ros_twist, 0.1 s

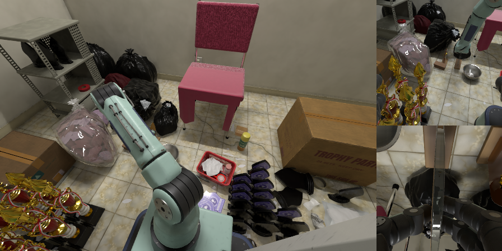R 463 -729 214, 0 -71 -71, 100 0 0, 4, tips 0 -18 175, 15 8 177, -15 8 177. L 502 28 683, 19 -83 -52, -95 -30 13, 152, tips 0 92 177, 15 -91 178, -15 -91 178. Camera -9 -77 1095, 17 -65 -74, -97 -26 0

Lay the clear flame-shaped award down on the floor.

right_twist: {linear: {x: -0.004, y: 0.020, z: 0.196}, angular: {x: 0.04, y: 0.00, z: -0.07}}
right_gripper: {position: 0.000}
right_thumb: {thumb_x: 0.000, thumb_y: 0.000, thumb_z: 0.000}
right_index: {index_x: 0.000, index_y: 0.000, index_z: 0.000}
right_middle: {middle_x: 0.000, middle_y: 0.000, middle_z: 0.000}
left_twist: {linear: {x: 0.000, y: 0.000, z: 0.000}, angular: {x: 0.00, y: 0.00, z: 0.00}}
left_gripper: {position: 0.152}
left_thumb: {thumb_x: 0.000, thumb_y: 0.000, thumb_z: 0.000}
left_index: {index_x: 0.000, index_y: 0.000, index_z: 0.000}
left_middle: {middle_x: 0.000, middle_y: 0.000, middle_z: 0.000}
